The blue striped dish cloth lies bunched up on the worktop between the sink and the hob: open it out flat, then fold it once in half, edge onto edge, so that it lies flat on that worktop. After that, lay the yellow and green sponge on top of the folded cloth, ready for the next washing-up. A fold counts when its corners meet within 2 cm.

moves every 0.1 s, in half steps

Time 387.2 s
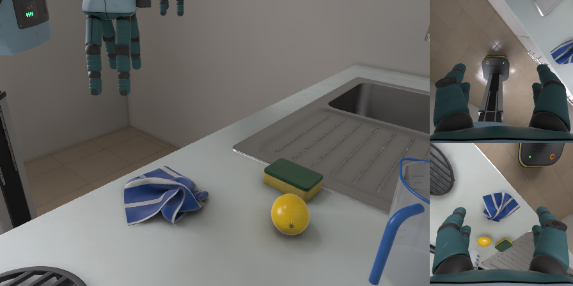C527 R466535370500600500490500599112t519434631i519566631m481566631r481434631e391474352 L475519458500600500510500401112t519566631i519434631m481434631r481566631e429478518

R496498502 L496498502
R497500498500502500500
R495510485498508496500
R494528465495516492500e485526483
R493552448496526488500e475548472
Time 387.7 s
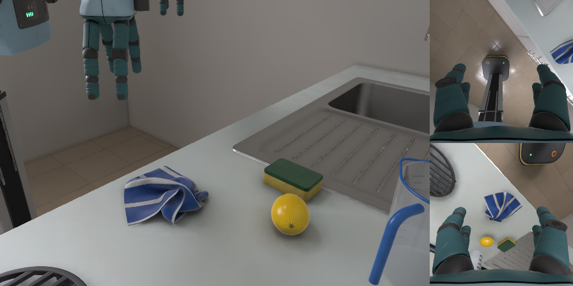C527 R465537368501600499494501600112t519434631i519566631m481566631r481434631e390475351 L475519458500600500510500401112t519566631i519434631m481434631r481566631e429478518

R495578442494532484500e472572463
R500600452496534481500e476586463
R511614479495530478500e487598465
R523614512496522476500e501602472 L498500503
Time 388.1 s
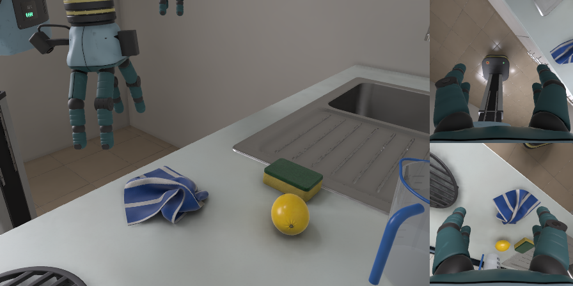C527 R466552359511599496513502599112t519434631i519566631m481566631r481434631e385489345 L475519458500600500510500401112t519566631i519434631m481434631r481566631e429478518

R536604544497512475500e519598481
R542584565499504476500e526586488
R539562568500498478500e531564496
R530538557499498483500e527544498
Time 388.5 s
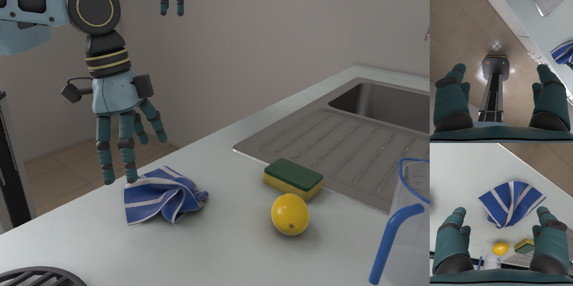C527 R473568367524597495518501598112t519434631i519566631m481566631r481434631e389503343 L475519458500600500510500401112t519566631i519434631m481434631r481566631e429478518

R517518540500498488500e517524499
R506506520e509512501
hold
hold
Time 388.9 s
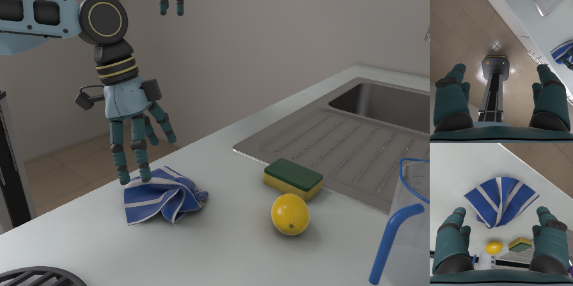C527 R475571371529596495517500598112t519434631i519566631m481566631r481434631e390506343 L475519458500600500510500401112t519566631i519434631m481434631r481566631e429478518

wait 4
R496496502
hold
hold
hold
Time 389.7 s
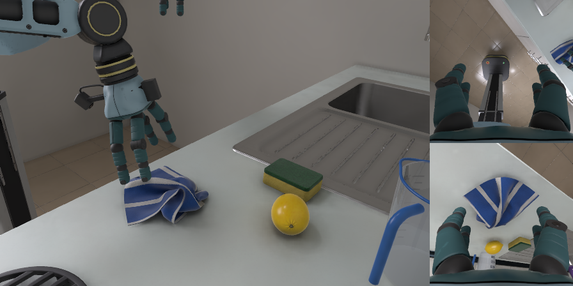C527 R475570371529596495517500599112t519434631i519566631m481566631r481434631e390506343 L475519458500600500510500401112t519566631i519434631m481434631r481566631e429478518

R496508502t500506500i500494500m500494500r500506500
R496518502t500512500i500488500m500488500r500512500
R496526502t500512500
R497528501i500492500m500492500r500508500
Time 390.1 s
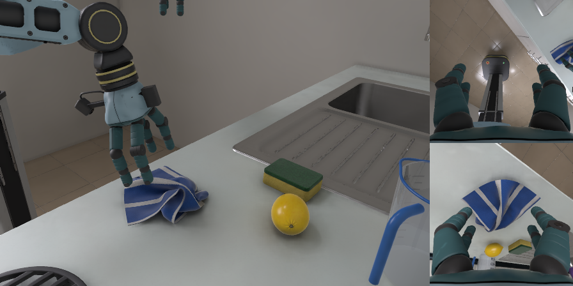C527 R475574371529596495517500598094t519446631i519555631m481555631r481445631e391506343 L475519458500600500510500401112t519566631i519434631m481434631r481566631e429478518

R498530503t500508501i500487502m500487502r500513502
R496530502t500503500i500497500m500497500r500503500
R496530502t500509501i500486501m500486501r500514501
R496528502t500519500i500471498m500471498r500529498
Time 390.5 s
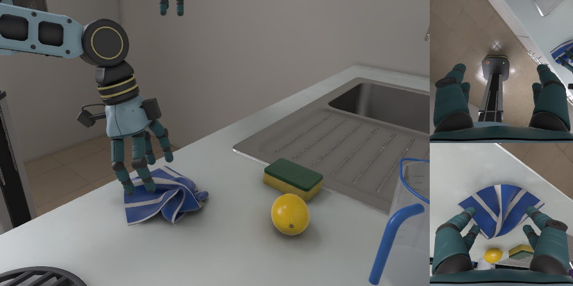C527 R475578372529596495517500599081t519451632i519548632m481548632r481452632e391508343 L475519458500600500510500401112t519566631i519434631m481434631r481566631e429478518

R496524502t500504500i500495500m500495500r500505500
R497520501t500492498i500510498m500510498r500490498
R499516502t500487499
R499514502
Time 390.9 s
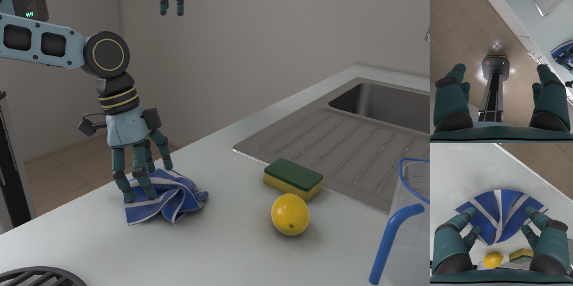C527 R475583372529596495517500598080t519451631i519547631m481547631r481453631e392509343 L475519458500600500510500401112t519566631i519434631m481434631r481566631e429478518

R499512502
R499512502
R496512502
R496512502
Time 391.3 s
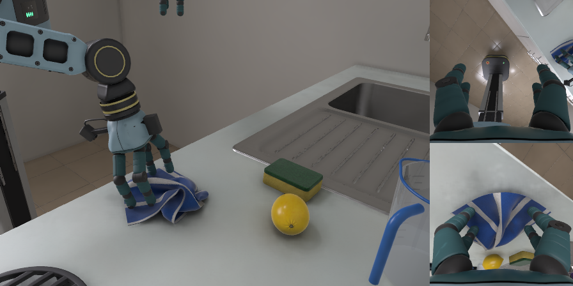C527 R475585372529596495517500599085t519449631i519550631m481550631r481450631e393510343 L475519458500600500510500401112t519566631i519434631m481434631r481566631e429478518

R496508502
hold
hold
hold
R501506503500484500500t501492500i500509500m500508500r500492500
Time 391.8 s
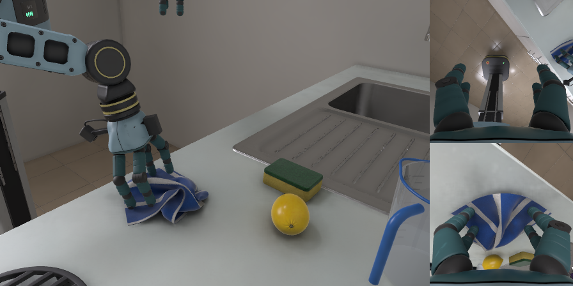C527 R475585372529596495517500599085t518449631i519550631m481550631r481450631e393510343 L475519458500600500510500401112t519566631i519434631m481434631r481566631e429478518

R504506505500470500500t501491500i500511500
R506506506500458500500t501491499i500511500
R509506508501454498500t500495499i500508499m500503500
R509506508501452498500t500497500i500505500
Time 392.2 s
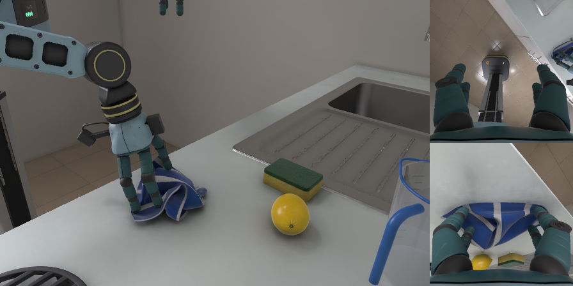C527 R476586373529596501497500600105t519439630i519560631m481557631r481443631e393510343 L475519458500600500510500401112t519566631i519434631m481434631r481566631e429478518

R511504509501450498500t500499500
R511504509500450500500t500501501i500501500
R511504509500452500500i500500501m500498501r500502501
R508504510500452500500t500506502i500492502m500491502r500509502
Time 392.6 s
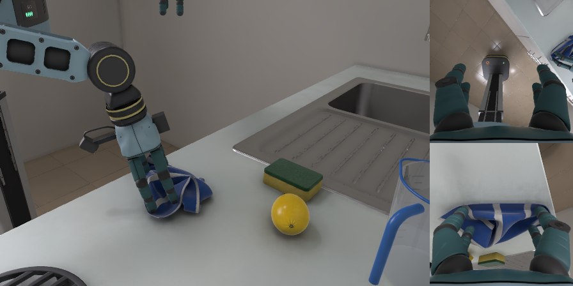C527 R478586374527596509469500595107t519439631i519562631m481558631r481442631e394511344 L475519458500600500510500401112t519566631i519434631m481434631r481566631e429478518

R508506510501452498500t500510502i500485503m500485502r500515502
R507506512501450498500t500514503i500479503m500481502r500520502
R507506512501452498500t500513502
R506508513500452500500t500508501i500488501m500494500r500506500
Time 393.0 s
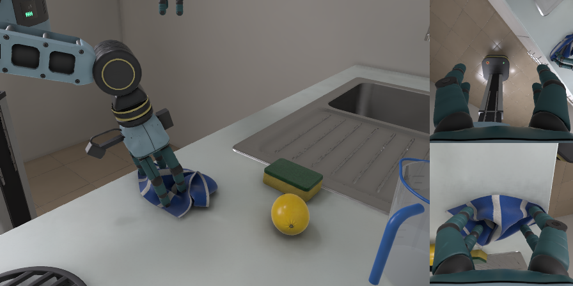C527 R479585376525596516447500585091t519446632i519553633m481543633r481457633e396513344 L475519458500600500510500401112t519566631i519434631m481434631r481566631e429478518

R506510513500452500500t500504500i500493500m500501499r500499499
R506510513501450498500t500502499i500496499r500496498
R505510515501450498500i500498499m500504498r500496498
R505510515501450498500r500497499
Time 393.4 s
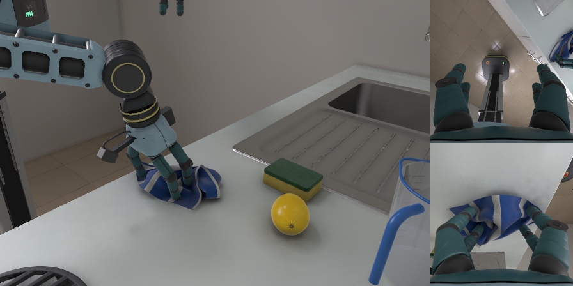C527 R481585378519596522423500564083t519451632i519550632m481542632r481459632e399516345 L475519458500600500510500401112t519566631i519434631m481434631r481566631e429478518

R501508517500450500500i500497500
R501508517500450500500
R500508519502450501500i500498500
R500508519503452499500m500501500r500499500 L499500502
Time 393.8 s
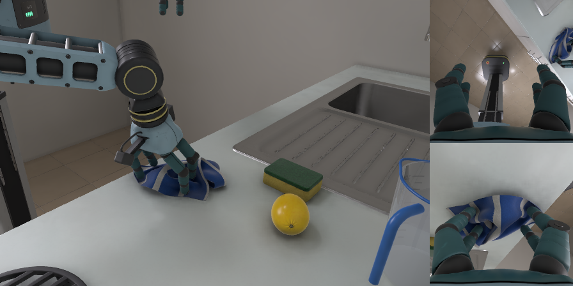C527 R481585381512596526408500540083t519450631i519549631m481543631r481457632e402519346 L475519458500600500510500401112t519566631i519434631m481434631r481566631e429478518

R499508521503452499500
R498508522502450501500
R496508521502450501500m500501500e527512513
R496508521502450501500r500499500
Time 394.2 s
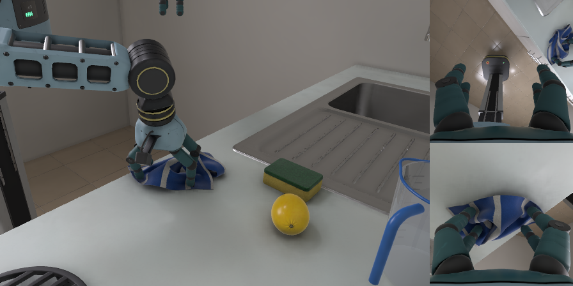C527 R481585384504596529401500513084t519450631i519550631m481544631r481457632e405521348 L475519458500600500510500401112t519566631i519434631m481434631r481566631e429478518

R496508521502450501500
R493508522502450501500
R492506523502450501500
R491506525502452501500
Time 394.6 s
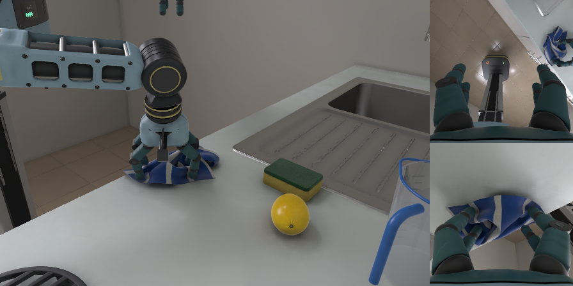C527 R480585387496596529401501485085t519450631i519551631m481544631r481456632e409523350 L475519458500600500510500401112t519566631i519434631m481434631r481566631e429478518

R489506524502452501500
R488506526501452503500t500501500i500498501
R485506526501450503500
R483506527501450503500
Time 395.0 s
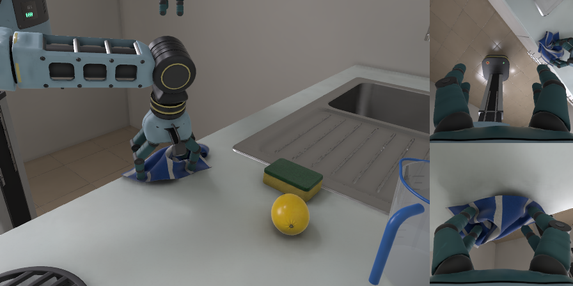C527 R478585390488596526409500458085t519450631i519552631m481544631r481456632e412524352 L475519458500600500510500401112t519566631i519434631m481434631r481566631e429478518

R480506528502452501500i500497500
R476506530502452501500
R471506531501452503500
R465506532501456503500
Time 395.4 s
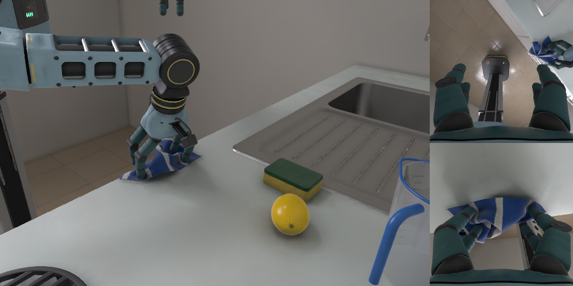C527 R475585394482596522424501435086t519450631i519552631m481544631r481456632e414525354 L475519458500600500510500401112t519566631i519434631m481434631r481566631e429478518

R461506532501462503500
R468506524501474503500
hold
hold
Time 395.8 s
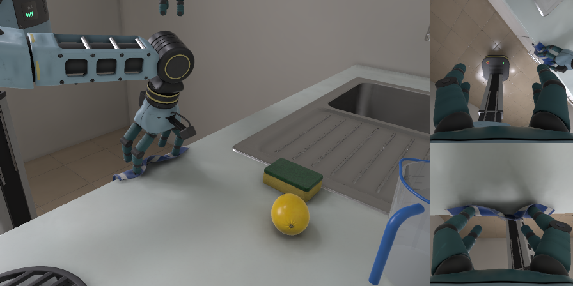C527 R470585398478596519436501423085t519450631i519551630m481544631r481456632e414526354 L475519458500600500510500401112t519566631i519434631m481434631r481566631e429478518

hold
hold
hold
hold
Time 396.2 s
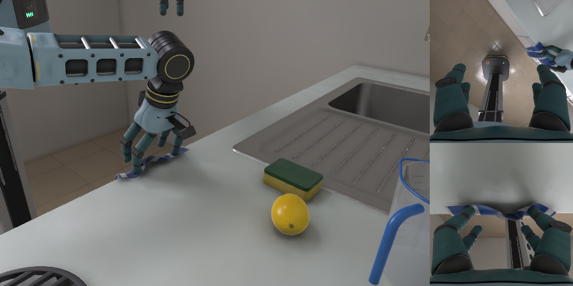C527 R470585398478596519437501423085t519450631i519551630m481544631r481456632e414526354 L475519458500600500510500401112t519566631i519434631m481434631r481566631e429478518

hold
hold
hold
hold
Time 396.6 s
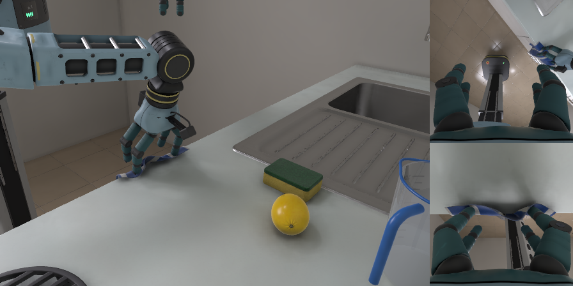C527 R470585398478596519437501423085t519450631i519551630m481544631r481456632e414526354 L475519458500600500510500401112t519566631i519434631m481434631r481566631e429478518

hold
hold
hold
hold
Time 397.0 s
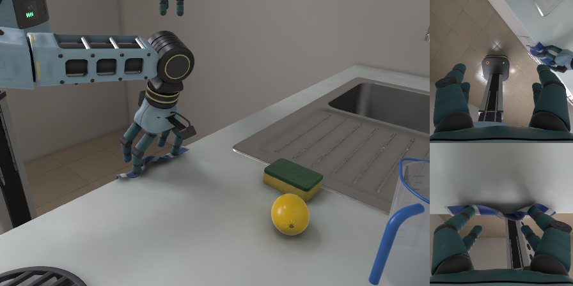C527 R470585398478596519437501423085t519450631i519551630m481544631r481456632e414526354 L475519458500600500510500401112t519566631i519434631m481434631r481566631e429478518

hold
hold
hold
hold
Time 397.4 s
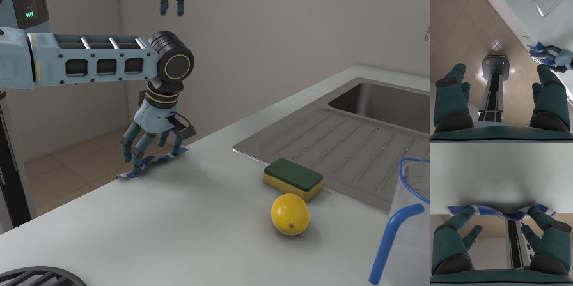C527 R470585398478596519437501423085t519450631i519551630m481544631r481456632e414526354 L475519458500600500510500401112t519566631i519434631m481434631r481566631e429478518

R507506485499500502500t500501500i500499501m500502500r500498500
R519506467498500499500t500495501i500505502m500509501r500491501
R534508443495500497500t500489501i500513501m500518500r500482500
R545508427494500494500t500487500i500515500m500520499r500480499
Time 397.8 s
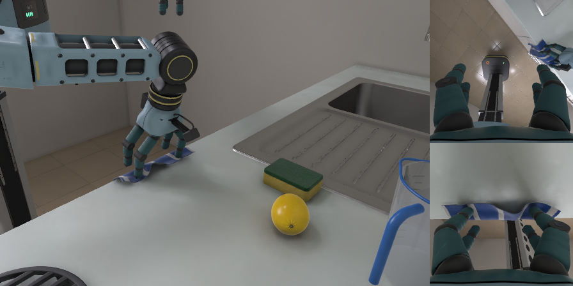C527 R473585394479596518437500423095t519444632i519555632m481552632r481449632e415526354 L475519459500600500510500401112t519566631i519434631m481434631r481566631e429478518

R551508417493500493500t500488499i500513499m500514499
R555508414493500493500t500492499i500509499
R555508414494500491500t500493499i500508498
R555508414494500491500t501495499i500507498m500501500
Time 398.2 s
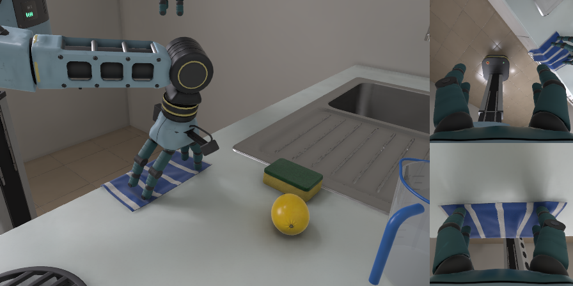C527 R482586380482597514437500423112t518433631i519566632m481566631r481435631e418525356 L475519458500600500510500401112t519566631i519434631m481434631r481566631e429478518

R554508413494500491500
R554508413494500491500
R552508415492500490500i500505498
R550508418492500490500t501499499
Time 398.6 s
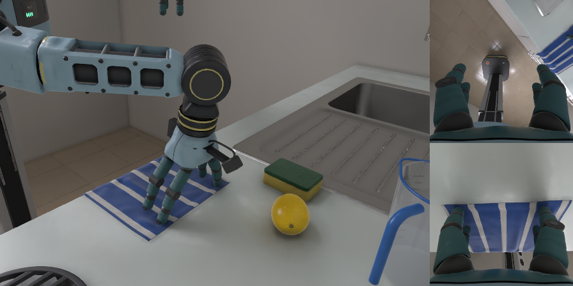C527 R492586365487599511436500423112t519431631i519569631m481566631r481434631e423525360 L475519458500600500510500401112t519566631i519434631m481434631r481566631e429478518

R542506432t501501499i500501499
R531504448494500494500i500500499
R518498469t500501499i500499499
R507488485t500501500i500498500
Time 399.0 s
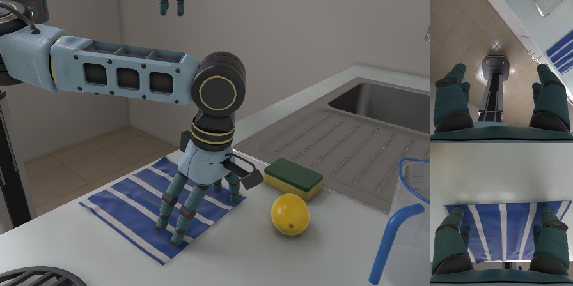C527 R498586356490599508436500423112t519432630i519570630m481566631r481434631e428524364 L475519458500600500510500401112t519566631i519434631m481434631r481566631e429478518

R500468496i500498500
R497448501t500502501i500498501
R496438502i500498501
R495442504
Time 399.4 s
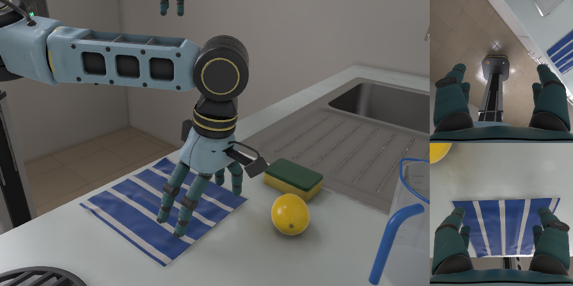C527 R499580355491599507436500423112t519433630i519567630m481566631r481434631e428522363 L475519458500600500510500401112t519566631i519434631m481434631r481566631e429478518

R496460502
hold
hold
hold
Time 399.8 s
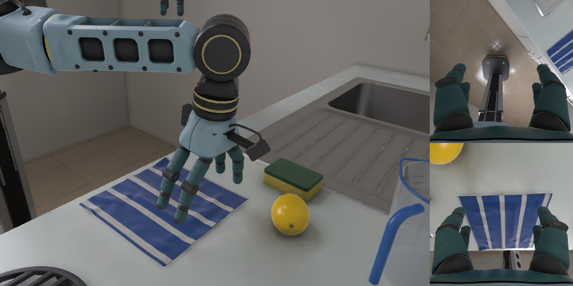C527 R499575355491599507436500423112t519434631i519566631m481566631r481434631e428520363 L475519458500600500510500401112t519566631i519434631m481434631r481566631e429478518

hold
hold
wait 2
R495498504
hold
